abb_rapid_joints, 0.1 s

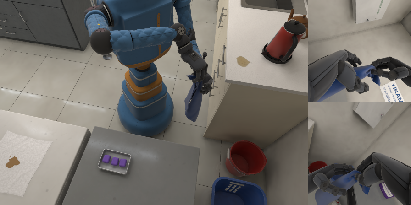R joints 115 19 -101 102 -118 70 -98, 549 -3 1170, 17 3 -99, 97 17 17, 0, tips 21 43 121, 25 60 126, 6 56 125, -13 49 121. L joints 18 9 -26 97 133 -13 -7, 546 16 1119, 15 -87 46, -99 -17 1, 65, tips 17 -7 124, 27 -88 125, 6 -88 125, -16 -87 121. Torso joints 422. Camera 939 -480 1888, -45 28 -85, 54 84 -1
T_ROB_R: MoveAbsJ [114.5,19.2,-101.0,102.4,-117.8,70.4,-98.1], vmax, fine, tool0;
T_ROB_R: g_MoveTo 0.0;
T_ROB_R: Set_thumb [21.0,42.9,121.5];
T_ROB_R: Set_index [24.7,60.4,126.0];
T_ROB_R: Set_middle [5.6,56.1,125.2];
T_ROB_R: Set_ring [-12.8,49.1,120.8];
T_ROB_L: MoveAbsJ [17.8,9.2,-26.0,97.1,133.3,-12.5,-6.6], vmax, fine, tool0;
T_ROB_L: g_MoveTo 64.9;
T_ROB_L: Set_thumb [16.9,-6.5,124.0];
T_ROB_L: Set_index [27.3,-87.6,125.1];
T_ROB_L: Set_middle [5.6,-88.1,124.6];
T_ROB_L: Set_ring [-16.2,-86.9,121.3];
Set_torso [421.7];

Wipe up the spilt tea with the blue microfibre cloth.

T_ROB_R: MoveAbsJ [114.5,19.2,-101.0,102.5,-117.9,70.4,-98.1], vmax, fine, tool0;
T_ROB_R: Set_thumb [20.9,67.2,109.4];
T_ROB_R: Set_index [22.6,37.8,116.6];
T_ROB_R: Set_middle [5.6,45.3,119.6];
T_ROB_R: Set_ring [-12.9,49.8,120.7];
T_ROB_L: MoveAbsJ [17.8,9.3,-26.0,97.1,133.3,-12.5,-6.5], vmax, fine, tool0;
T_ROB_L: g_MoveTo 54.3;
T_ROB_L: Set_thumb [16.9,-17.5,124.0];
T_ROB_L: Set_index [26.3,-80.6,125.1];
T_ROB_L: Set_middle [5.6,-83.1,124.6];
T_ROB_L: Set_ring [-16.1,-84.8,121.4];
